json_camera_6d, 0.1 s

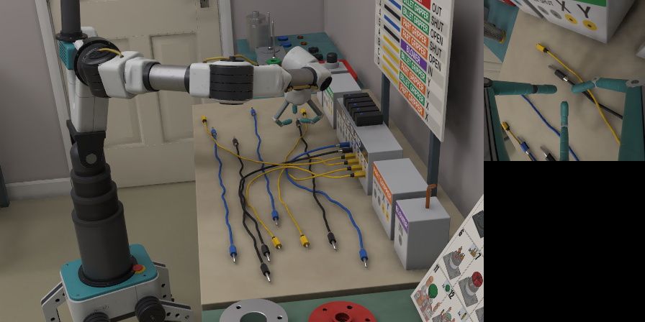R 169 -121 2118, 3 51 86, 7 85 -52, 30, tips 0 -22 168, 18 10 167, -18 11 168. Base. Camera 877, -6 -89 -45
{"arm": {"position": [0.169, -0.121, 2.118], "rotation": [0.997, -0.078, 0.010, 0.072, 0.854, -0.516], "gripper": 0.030, "thumb": [0.000, -0.022, 0.168], "index": [0.018, 0.010, 0.167], "middle": [-0.018, 0.011, 0.168]}, "base": [0.000, 0.000, 0.000]}

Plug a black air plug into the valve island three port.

{"arm": {"position": [0.172, -0.122, 2.132], "rotation": [0.996, -0.085, 0.018, 0.079, 0.812, -0.578], "gripper": 0.030, "thumb": [0.000, -0.022, 0.167], "index": [0.018, 0.010, 0.167], "middle": [-0.018, 0.011, 0.168]}, "base": [0.000, 0.000, 0.000]}
